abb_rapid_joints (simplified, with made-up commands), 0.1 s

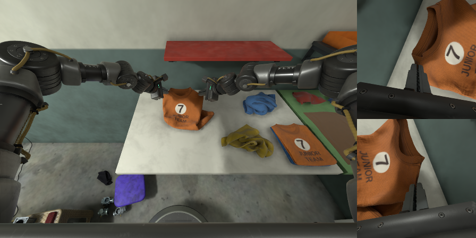R joints 101 28 -123 88 -18 -8 -120, 720 -130 944, 58 45 -67, 80 -15 59, 3. L joints 100 20 -122 82 -20 -9 -115, 735 71 944, 59 -45 -67, -79 -16 -59, 3. Torso joints 701. Base. Head 0 49. Camera 129 0 1395, 66 0 -75, 0 -100 0
T_ROB_R: MoveAbsJ [101.4,28.2,-123.4,87.7,-18.5,-7.7,-119.9], v10, fine, tool0;
T_ROB_R: g_MoveTo 3.3;
T_ROB_L: MoveAbsJ [100.3,19.7,-122.3,82.0,-20.0,-9.0,-115.1], v10, fine, tool0;
T_ROB_L: g_MoveTo 2.6;
Set_torso [701.5];
Set_base [0.0,0.0,0.0];
Set_head [-0.1,48.7];

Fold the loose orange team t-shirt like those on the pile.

T_ROB_R: MoveAbsJ [106.0,31.6,-123.0,97.1,-20.7,-11.3,-119.8], v400, fine, tool0;
T_ROB_R: g_MoveTo 2.7;
T_ROB_L: MoveAbsJ [105.1,22.6,-121.9,92.4,-22.9,-13.4,-113.9], v500, fine, tool0;
T_ROB_L: g_MoveTo 2.0;
Set_base [0.1,0.0,0.0];
